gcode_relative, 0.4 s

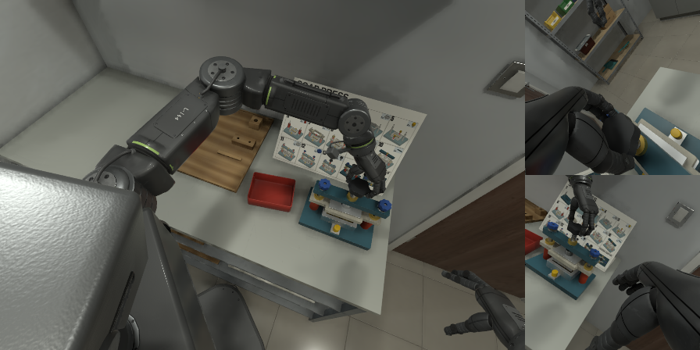R 543 -188 250, -10 26 -96, 72 68 12, 81, tips 13 -10 103, 18 89 104, 3 90 105, -11 90 102, -24 88 86. L 588 100 209, 0 1 -100, -38 92 1, 48, tips 12 -8 105, 20 -69 105, 4 -69 105, -8 -33 51, -17 -33 45. Base. Camera 187 -57 753, 29 47 -83, 88 -47 4

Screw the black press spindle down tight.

T1 G91 G1 X-0.3 Y-0.1 Z0.2
T2 G91 G1 X-0.4 Y0.2 Z-0.7 A0.4 B-0.1 C39.3 S57.2
T2 M100 (thumb) 0.5 7.2 0.0
T2 M100 (index) 0.2 -7.0 -0.1
T2 M100 (middle) 0.1 -7.2 0.1
